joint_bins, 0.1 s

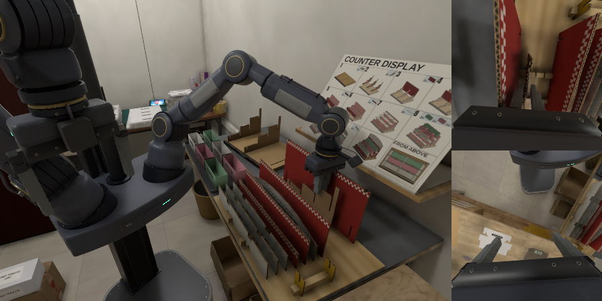R joints -9 10 15 84 -21 94 24, 407 -180 378, 0 0 -100, 0 100 0, 110. L joints 11 45 -4 63 -18 67 -34, 583 367 128, 0 0 -100, -45 -89 0, 15. Torso joints 592. Base. Camera 759 -250 585, -60 64 -47, 75 67 -4

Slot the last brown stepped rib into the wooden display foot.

128 128 128 128 128 128 128 255 128 128 128 128 128 128 128 0 128 128 128 128
